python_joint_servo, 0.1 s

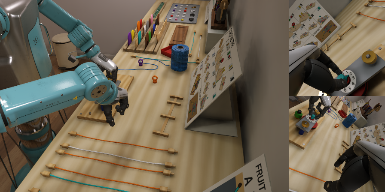R joints -4 81 2 119 96 -53 -30, 389 -340 152, 0 0 -100, 62 79 0, 25, tips 15 19 124, 15 75 125, 7 43 74. L joints 48 10 -75 115 13 -94 60, 376 -56 90, 0 0 -100, -92 39 0, 5, tips 16 -32 125, 16 -59 126, 7 -45 63. Torso joints 324. Base. Camera 376 -909 643, 14 79 -59, 98 -18 -1
right.servo_j([-0.073, 1.408, 0.027, 2.071, 1.668, -0.929, -0.529])
right.gripper.move(0.025)
right.move_thumb(0.015, 0.019, 0.124)
right.move_index(0.015, 0.075, 0.125)
right.move_middle(0.007, 0.043, 0.074)
left.servo_j([0.845, 0.176, -1.309, 2.015, 0.226, -1.640, 1.040])
left.gripper.move(0.005)
left.move_thumb(0.016, -0.032, 0.125)
left.move_index(0.016, -0.059, 0.126)
left.move_middle(0.007, -0.045, 0.063)
torso.move(0.324)
base.move(0.000, 0.000, 0.000)

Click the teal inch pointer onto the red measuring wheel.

right.move_index(0.015, 0.074, 0.125)
left.servo_j([0.842, 0.177, -1.311, 2.012, 0.223, -1.636, 1.041])
left.gripper.move(0.000)
left.move_thumb(0.017, -0.042, 0.122)
left.move_index(0.018, -0.050, 0.123)
left.move_middle(0.007, -0.045, 0.062)
